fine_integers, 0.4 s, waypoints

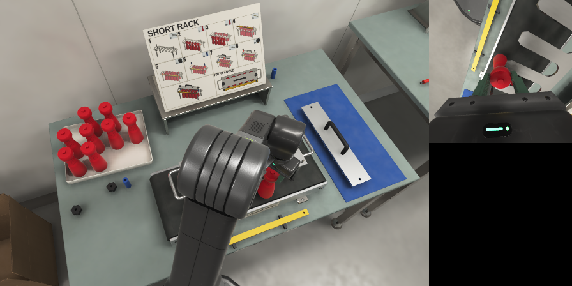R 280 -417 232, -1 0 -100, 94 34 -1, 47. Base. Camera 40 -63 1082, 42 -26 -87, -51 -86 1
27956,-41718,23195,-17971,-25737,82,4744,0,0,0

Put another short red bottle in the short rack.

33107,-42702,23125,-17977,-25752,57,3746,2,9,0
